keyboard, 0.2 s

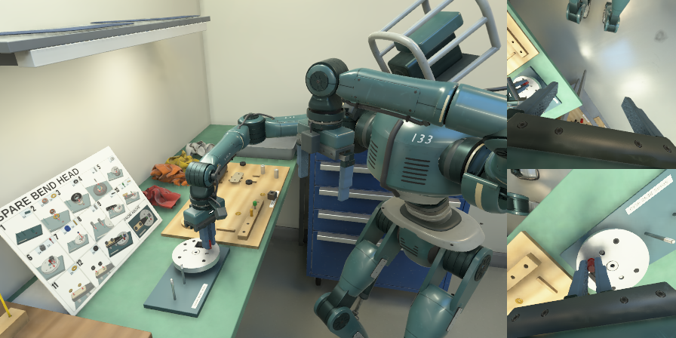R -147 595 791, 1 100 -1, -63 0 -78, 12. L 126 335 632, 0 100 0, 53 0 -85, 110. Base. Camera 662, -2 43 90, 100 4 0

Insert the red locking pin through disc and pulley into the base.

R> f4 x12
